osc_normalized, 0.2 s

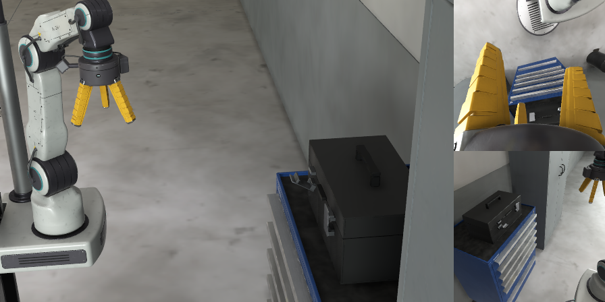R 225 -198 1319, 0 0 -100, 0 100 0, 101. Camera 371 -1781 2009, 7 89 -45, 100 -9 -2

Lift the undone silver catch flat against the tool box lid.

[0.099, 0.028, -0.079, -0.026, -0.019, 0.083, -1.00]
